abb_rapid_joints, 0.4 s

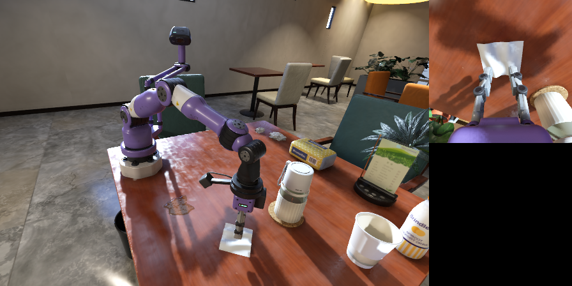R joints 27 55 56 0 69 -27, 395 -202 47, 0 0 -100, 0 100 0, 27. Camera 400 -554 447, -20 87 -46, 97 25 6
MoveAbsJ [27.0,54.6,56.1,0.3,69.3,-27.3], vmax, fine, tool0;
g_MoveTo 27.3;

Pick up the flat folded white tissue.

MoveAbsJ [26.9,57.5,58.3,0.2,64.3,-27.2], vmax, fine, tool0;
